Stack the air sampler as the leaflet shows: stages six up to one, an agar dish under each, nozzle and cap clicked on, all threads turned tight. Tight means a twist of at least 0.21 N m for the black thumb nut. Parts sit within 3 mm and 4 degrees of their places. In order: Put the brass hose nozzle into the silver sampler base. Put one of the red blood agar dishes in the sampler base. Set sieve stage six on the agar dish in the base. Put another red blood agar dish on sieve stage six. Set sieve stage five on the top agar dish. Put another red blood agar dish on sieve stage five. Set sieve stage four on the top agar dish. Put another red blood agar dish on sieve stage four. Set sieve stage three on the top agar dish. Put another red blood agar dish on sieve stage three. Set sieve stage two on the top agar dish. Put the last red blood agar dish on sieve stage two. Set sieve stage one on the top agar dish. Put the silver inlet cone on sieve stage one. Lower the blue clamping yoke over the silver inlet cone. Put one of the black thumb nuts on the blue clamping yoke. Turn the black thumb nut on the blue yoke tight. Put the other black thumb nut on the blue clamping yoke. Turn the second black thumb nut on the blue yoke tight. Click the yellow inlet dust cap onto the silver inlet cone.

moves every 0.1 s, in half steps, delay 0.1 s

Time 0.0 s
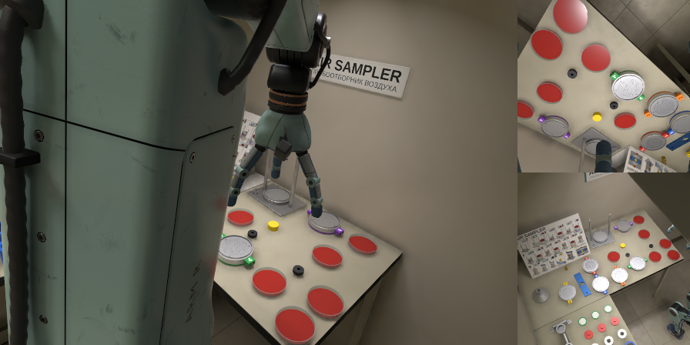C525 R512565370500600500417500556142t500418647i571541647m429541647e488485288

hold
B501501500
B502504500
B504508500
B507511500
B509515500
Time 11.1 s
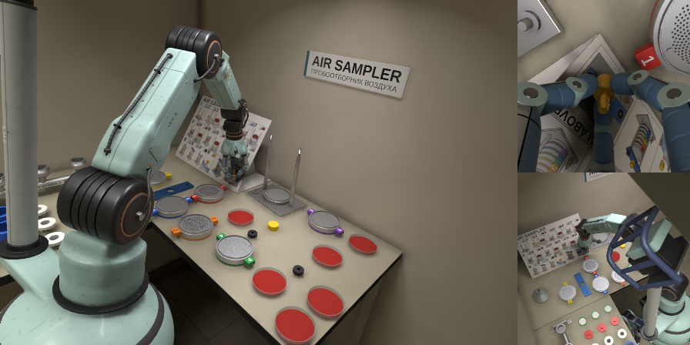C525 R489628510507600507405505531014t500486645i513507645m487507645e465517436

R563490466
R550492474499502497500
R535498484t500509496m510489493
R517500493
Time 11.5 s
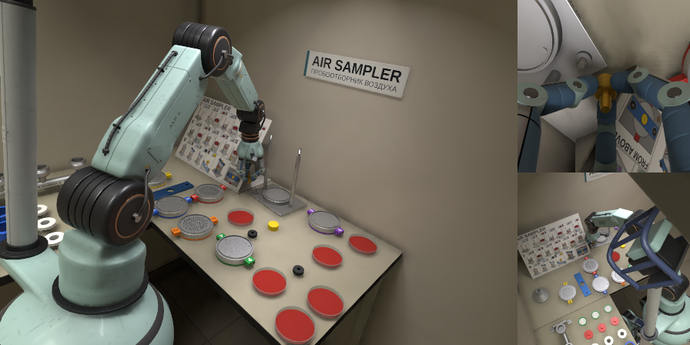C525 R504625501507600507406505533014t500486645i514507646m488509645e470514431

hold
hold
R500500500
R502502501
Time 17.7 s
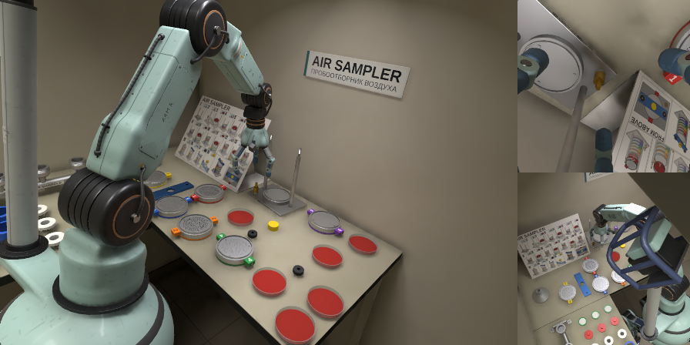C525 R505607487505600504419502558102t500441647i551529646m448530647e467503419

R481410435496532505500
R481412435496530505500
R482412438496530505500
R483416440496530505500
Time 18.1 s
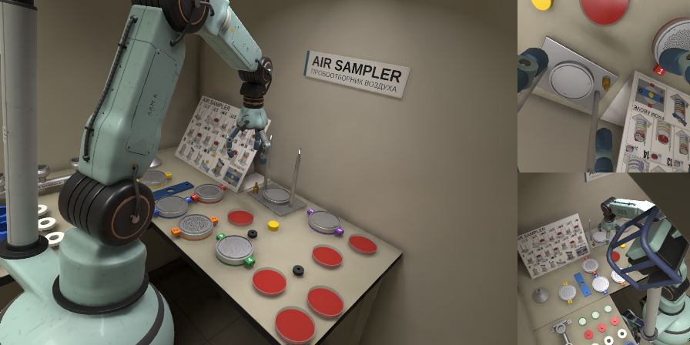C525 R501588473503600502435500576102t500441647i551529646m449530647e460493404

R485428447496526505500
R486444458497522503500
R491468470497516501500
R495498482499510502500
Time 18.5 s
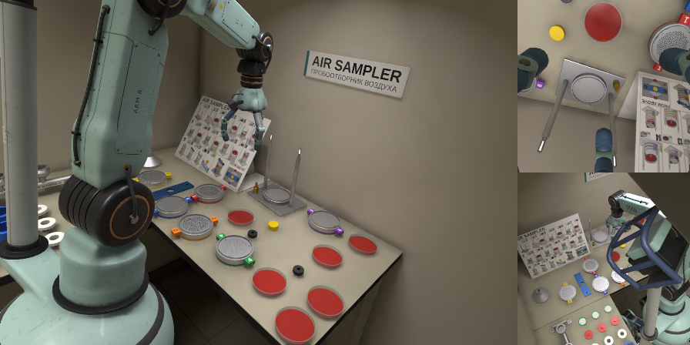C525 R497574462501600501450500586102t500441647i551529646m449530647e453488391

R499530491
R499558496
R500580500
R499596502
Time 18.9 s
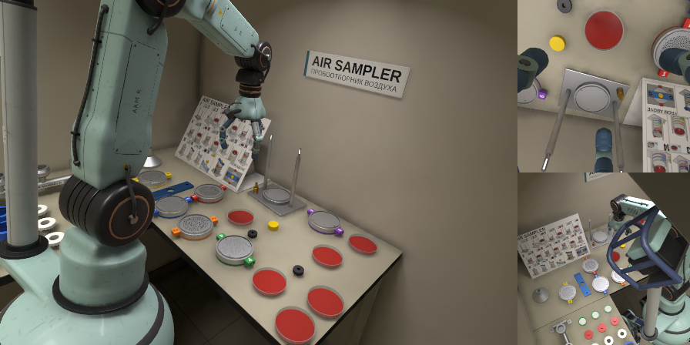C525 R497582460500600501452500588102t500441647i551529646m449530646e453487391

R499606502
R502610501500500500500
R502610501
R500608500
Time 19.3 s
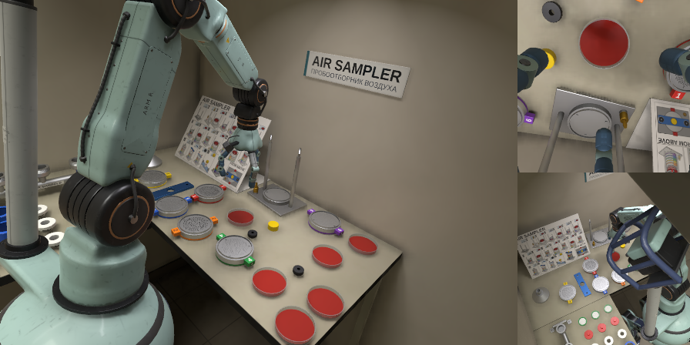C525 R497605460500600500452500588102t500441647i551529646m449530646e458491399

R500602500
R500590500
R500572500
R500548500
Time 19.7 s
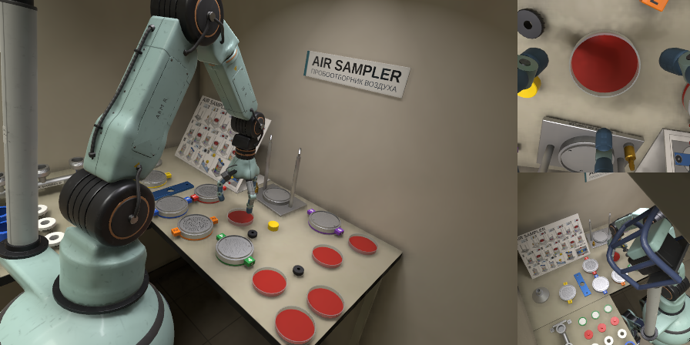C525 R497627460500600500452500588102t500441647i551529646m449530646e466498410

R500528500
hold
hold
hold
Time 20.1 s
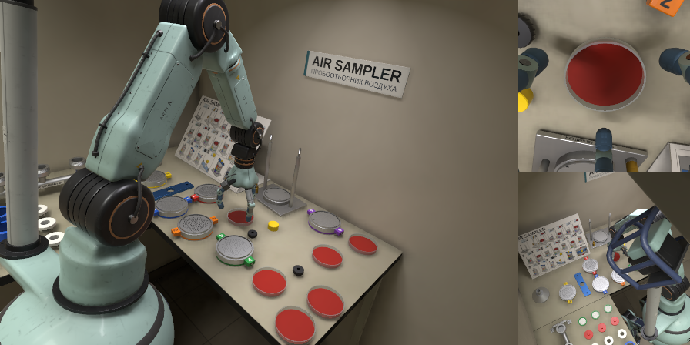C525 R497632460500600500452500588102t500441647i551529646m449530646e468501414

R502510507
R505522512498502499500
R507528513
R505530510
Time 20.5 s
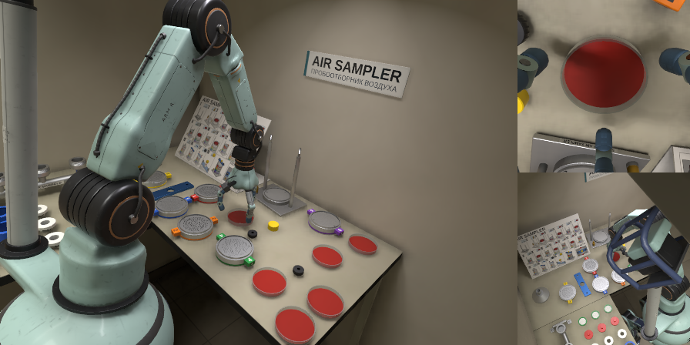C525 R498635462500600500453500588102t500441647i551529646m449530646e469502416

R503530505
R499526502
R500514500
hold
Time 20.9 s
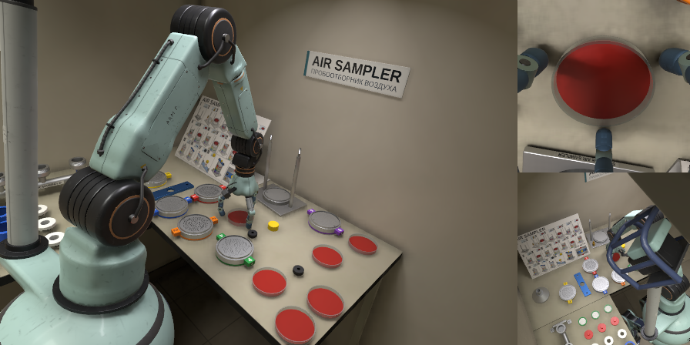C525 R498641463500600499453501588102t500441647i551529646m449530647e471506421

hold
Rt500507500i494497500m505497500
Rt500513500i489494500m511494500
Ri490494500m511494500
Rt500499500i497498500m503498500
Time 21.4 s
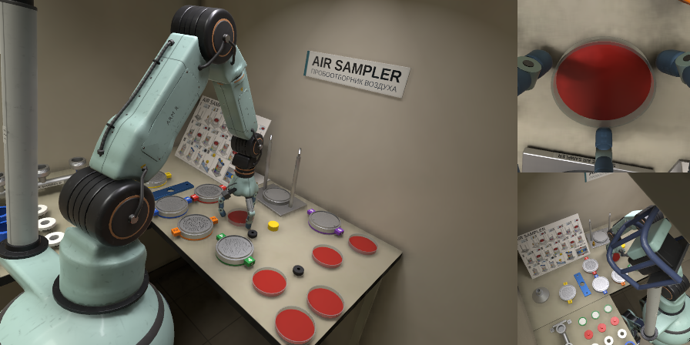C525 R498641463500600500453500588092t500447647i546527646m453528646e472506421

Rt500504499i491494499m508495499
Rt500511499i483490498m516490498
Rt500515498i481489497m519490497
Ri482490497
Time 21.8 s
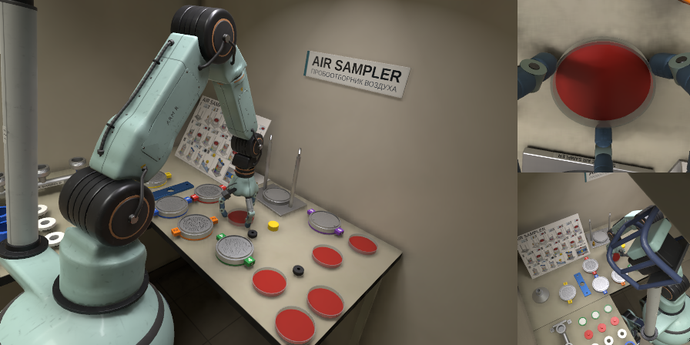C525 R498641463500600500453500588084t500449647i543524646m456525646e472506421

hold
hold
R500486500m517490497
R503470503500502500500
R512460516500508500500
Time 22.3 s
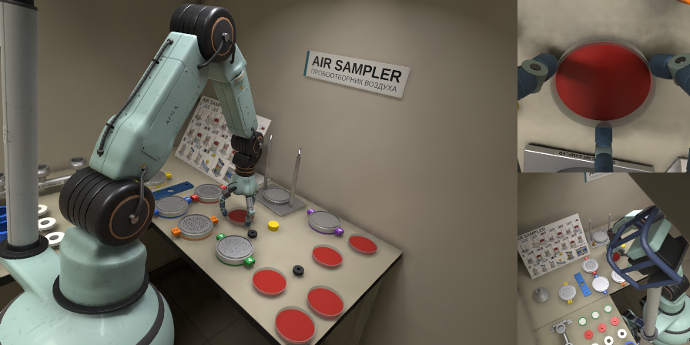C525 R498639463500600500453500588084t500450647i543525646m457525646e471506420

R523454533500514500500
R538454552500520500500
R552458569500526500500
R560468576500528500500
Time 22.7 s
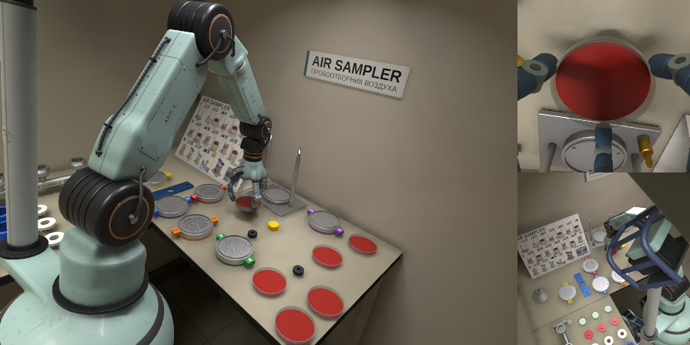C525 R505629471500600500465500594084t500450647i543525646m456525646e471504419

R564476577500526500500
R564490571500518500500
R564504564503510499500
R560516557503506499500
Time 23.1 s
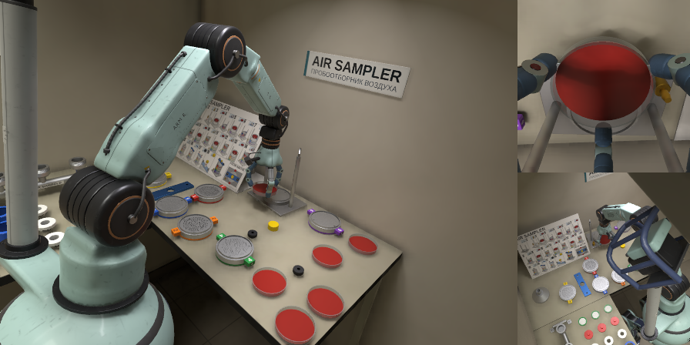C525 R519625487500600499480501598084t500450647i543525646m456525646e477513426

R554520549i483489497
R541520536
R528514524
R515506511
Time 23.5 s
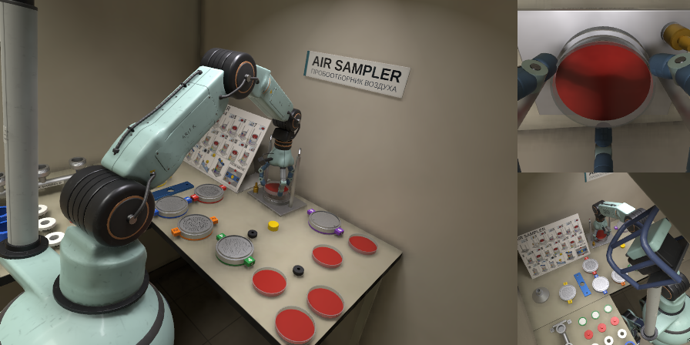C525 R529629497500600499482501598084t500450647i543524646m457525646e484526434

hold
hold
hold
R497510501
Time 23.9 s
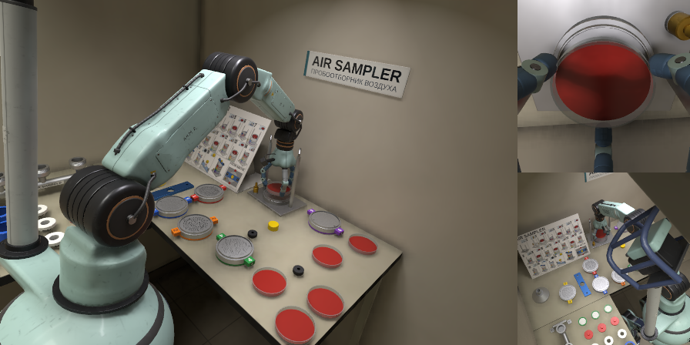C525 R530630498500600500482500598084t500450647i543524646m457525646e485528434

R497518501
R498520499i483489497m517489497
R500518500
R500512500
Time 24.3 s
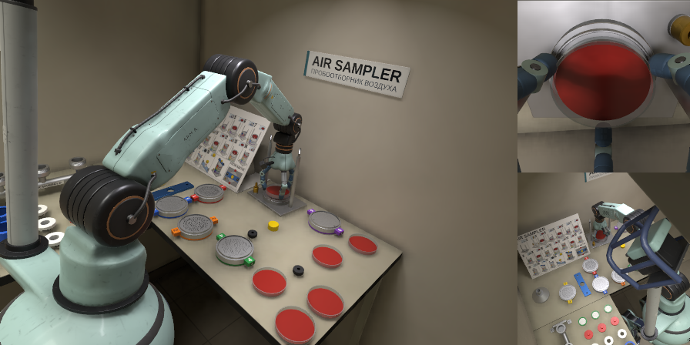C525 R530633498500600500482500598084t500450647i543524646m457525646e485529435

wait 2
Rt500507499i492494499m508495499
Rt500499500i500500501m501500500
Rt500498500i502501500m498501500
Rt500496500i503502500m496502500
Rt500494500i506504500m495503500
hold
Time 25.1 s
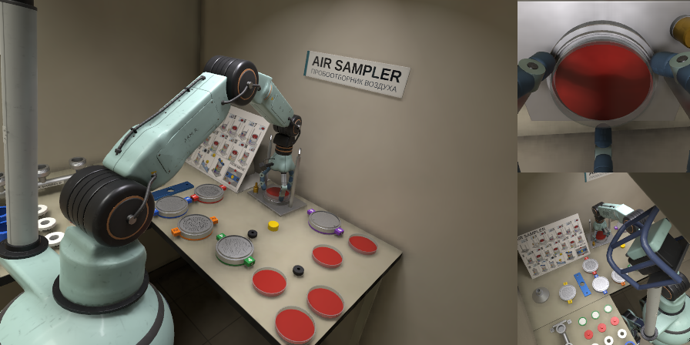C525 R530634498500600500482500598089t500447646i545525647m454526646e485530436

Rt500498500i503502500
hold
hold
hold
R500486500t500489500i510506500m490506500
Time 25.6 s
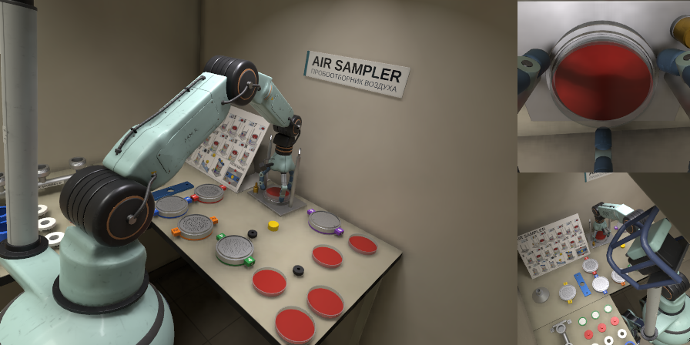C525 R530634498500600500482500598098t500443646i549528647m451528646e485530436

R499470497500498500500t500486500i513508500m488508500
R491454489500494500500m489507500
R479450479500490500500
R464462461500482500500
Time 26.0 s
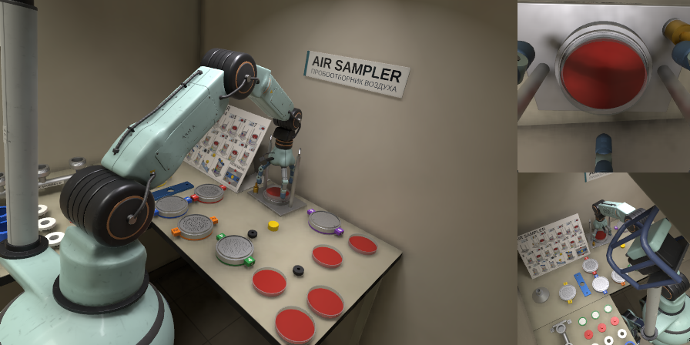C525 R529627496500600500479500598125t500430647i561535647m439535647e484526434

R449480444500474500500
R434492429499468502500
R427498420499462502500
R425500418498462499500
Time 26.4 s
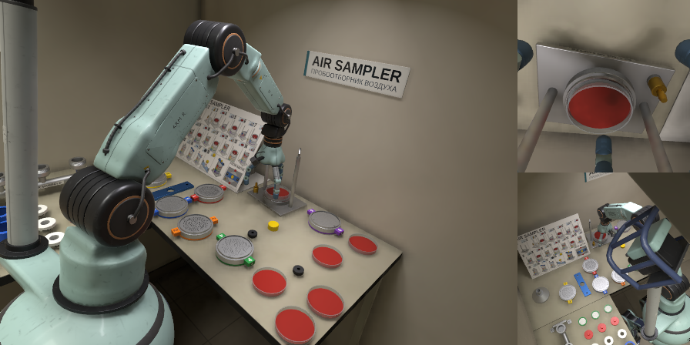C525 R517623483500600501459499591127t500429647i562536647m438536647e477512425

R427500418498462499500
R440502424497460501500
R456502434497462501500
R480504445499462502500
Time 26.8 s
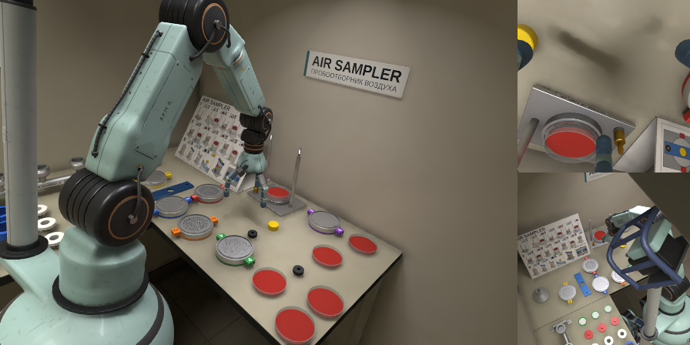C525 R503623468501600501437500578127t500429647i562536647m438536647e468501414

R505504458499462502500
R532506470498462499500
R556506482498462499500
R582508494498462499500
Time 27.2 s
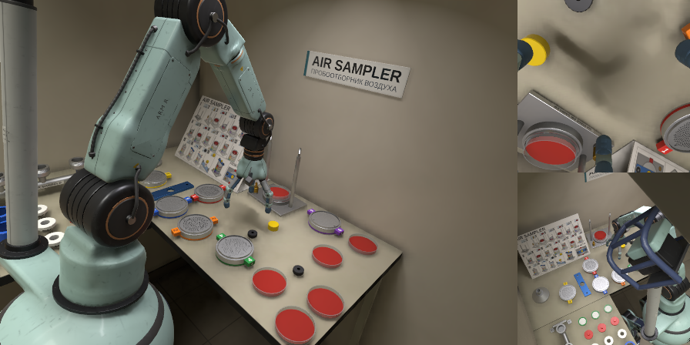C525 R503624458500600500418500557127t500429647i562536647m438536647e467498410

R597508504500462500500
R606508509500462500500
R608508509500462500500
R612510510501460498500
